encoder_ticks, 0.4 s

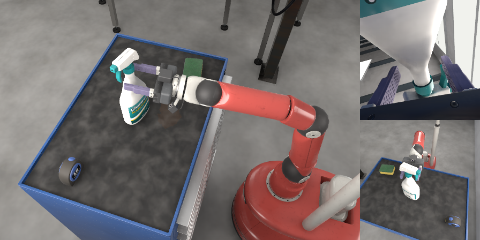R joints -40 6 -27 72 -40 8 41, 668 148 1144, 98 15 12, -15 99 -1, 66. Torso joints 195. Camera 362 660 1787, 17 -53 -83, -95 -31 0
1592,2118,1738,2863,1597,2134,2519,66,195

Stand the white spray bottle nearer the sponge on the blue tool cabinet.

1534,1988,1773,2993,1224,2194,2821,66,195
